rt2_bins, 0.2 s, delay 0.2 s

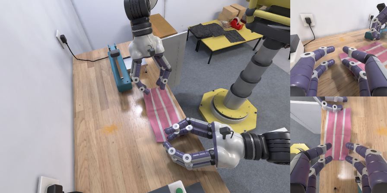R 856 -222 933, 17 39 -90, 93 -37 1, 50, tips 29 -37 234, 29 39 235, -29 39 235, -29 -38 235. L 982 26 906, 62 -75 -24, -78 -63 -4, 28, tips 29 27 234, 29 -27 235, -29 -27 235, -29 27 235. Camera 1152 144 1469, -34 -51 -79, -76 64 -8

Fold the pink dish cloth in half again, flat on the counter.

0 125 129 128 128 128 128 225 128 131 126 128 123 125 128 123 125 128 134 124 128 128 128 128 128 128 219 128 128 128 128 128 128 128 128 128 128 128 128
